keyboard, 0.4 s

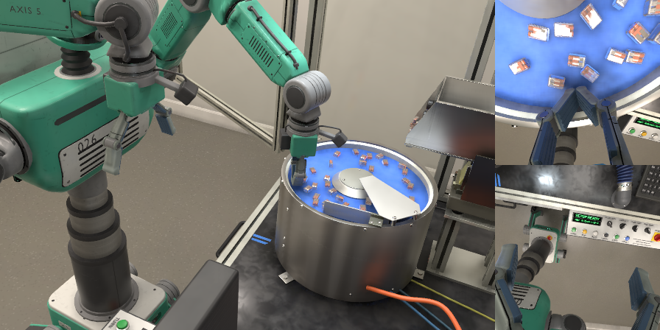R -151 414 648, 0 100 0, -48 0 -88, 116. L 134 635 895, 0 100 0, 7 0 -100, 0. Base. Camera 651, 2 56 83, 100 -4 0

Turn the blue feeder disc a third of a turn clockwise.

L> f6
